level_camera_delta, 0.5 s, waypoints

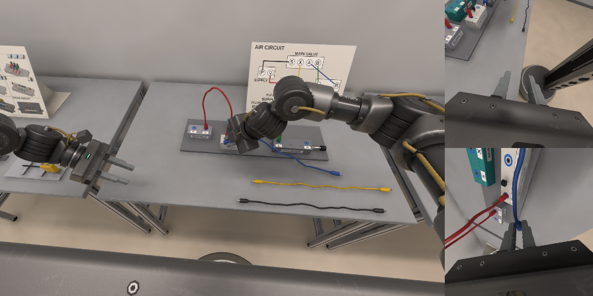R 22 521 402, -43 84 34, 32 50 -81, 13. L -280 502 265, 77 64 -6, -7 0 -100, 34. Base. Head 5 54. Camera 656, 0 81 58, 100 0 0

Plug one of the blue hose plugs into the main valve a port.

R552481541553458439487 L500500500
